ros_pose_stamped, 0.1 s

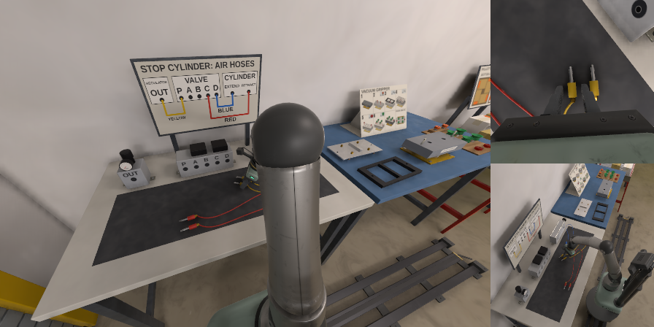R 506 -36 866, 22 36 -91, 85 -52 0, 32. Base. Head -18 39. Camera 14 123 1398, 74 -25 -63, -32 -95 0
pose: {position: {x: 0.5061, y: -0.0357, z: 0.8660}, orientation: {x: -0.852, y: -0.477, z: -0.190, w: 0.107}}
gripper: {position: 0.0320}
base: {forward: 0.0000, left: 0.0000, turn_left: 0.000}
head: {pan: -0.323, tilt: 0.680}

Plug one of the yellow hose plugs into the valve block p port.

pose: {position: {x: 0.5060, y: -0.0356, z: 0.8660}, orientation: {x: -0.851, y: -0.477, z: -0.190, w: 0.106}}
gripper: {position: 0.0000}
base: {forward: 0.0000, left: -0.0001, turn_left: 0.000}
head: {pan: -0.321, tilt: 0.680}
